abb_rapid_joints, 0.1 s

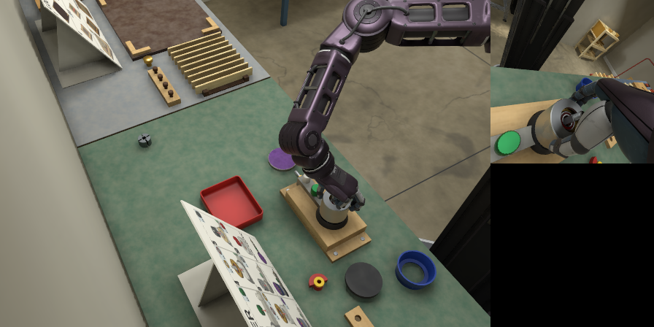R joints 86 44 -115 78 132 -73 -112, 447 -190 104, -1 0 -100, -65 76 1, 59, tips 15 4 105, 20 76 107, 6 75 105, -9 35 47, -18 35 42. Torso joints 798. Base. Camera 873 152 861, -31 -54 -78, -87 50 0
MoveAbsJ [86.1,44.2,-114.6,77.6,132.2,-72.6,-112.3], vmax, fine, tool0;
g_MoveTo 59.0;
Set_thumb [14.9,3.9,104.5];
Set_index [20.0,76.0,106.8];
Set_middle [6.1,75.0,105.2];
Set_ring [-8.7,35.1,47.3];
Set_little [-18.4,35.4,42.5];
Set_torso [797.8];
Set_base [0.0,0.0,0.0];

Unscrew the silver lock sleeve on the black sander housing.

MoveAbsJ [87.6,51.8,-116.6,87.2,132.6,-55.4,-92.2], vmax, fine, tool0;
g_MoveTo 70.5;
Set_thumb [12.8,-4.6,104.0];
Set_index [20.0,83.2,106.3];
Set_middle [6.1,83.0,105.2];
Set_ring [-8.7,34.3,48.6];
Set_little [-17.8,34.6,43.1];
Set_base [0.0,-0.1,0.0];
